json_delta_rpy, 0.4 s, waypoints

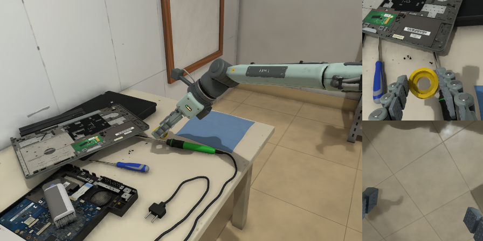R 548 90 189, 0 0 -100, 0 100 0, 116. L 467 874 84, 36 61 -71, 86 -51 0, 42. Camera -154 906 465, 85 -12 -50, -17 -98 -5

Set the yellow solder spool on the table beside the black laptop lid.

{"right": {"position": {"x": 0.1, "y": 0.0, "z": 0.0}}, "left": {"position": {"x": 141.4, "y": -63.4, "z": -1.4}, "rotation": {"roll": 0.7, "pitch": -0.6, "yaw": -10.8}, "grip": 0.28}}
